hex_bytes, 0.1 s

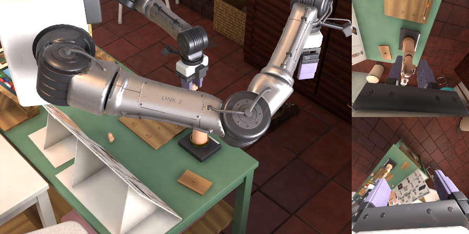R 290 790 1013, 0 100 0, 14 0 -99, 94. L 35 1092 1280, -1 100 -1, 73 1 69, 34. Camera 1350, -1 69 72, 100 2 0

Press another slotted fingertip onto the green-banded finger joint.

800800800800800800000800800800800800800A3F
